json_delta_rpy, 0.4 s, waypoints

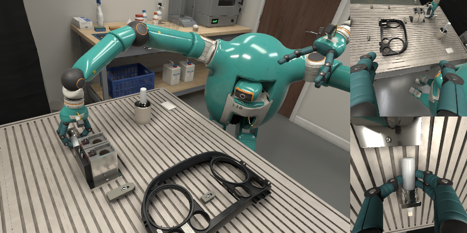R 486 -645 22, 8 -10 -99, 71 -69 13, 20, tips 0 -18 145, 12 18 147, -12 18 146. L 326 76 332, 35 -66 -67, -84 -53 8, 126, tips 0 75 145, 12 -74 147, -12 -74 147. Camera 1058 -239 563, -84 -8 -54, -15 99 8

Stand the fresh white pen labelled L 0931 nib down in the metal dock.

{"right": {"position": {"x": -3.2, "y": -3.7, "z": 3.3}, "grip": 0.04, "thumb": {"thumb_x": 0.0, "thumb_y": 15.4, "thumb_z": -6.4}, "index": {"index_x": 0.0, "index_y": -12.6, "index_z": -5.0}, "middle": {"middle_x": 0.0, "middle_y": -11.5, "middle_z": -4.4}}}
